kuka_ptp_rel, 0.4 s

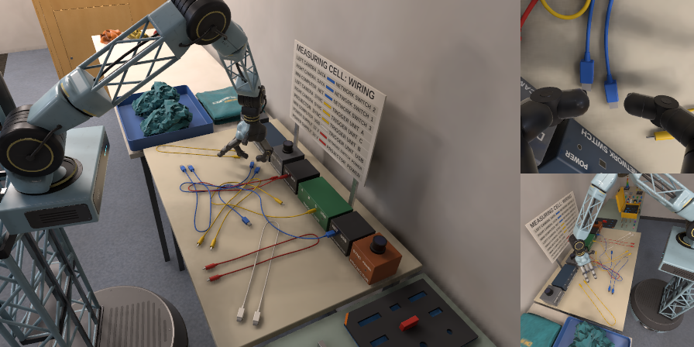R joints -7 55 29 99 -42 37 -88, 664 319 52, 0 1 -100, -85 53 0, 32, tips 0 -29 158, 30 125 157, 0 26 160, -30 121 160. Torso joints 605. Base. Camera 413 -843 909, 19 76 -62, 97 -23 1

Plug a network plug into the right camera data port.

PTP_REL {A1 1.47, A2 -1.40, A3 -1.94, A4 1.65, A5 1.61, A6 -1.44, A7 4.27}
GRIP(32.0)
SET_ring({ring_x 0.0, ring_y -1.2, ring_z 1.0})
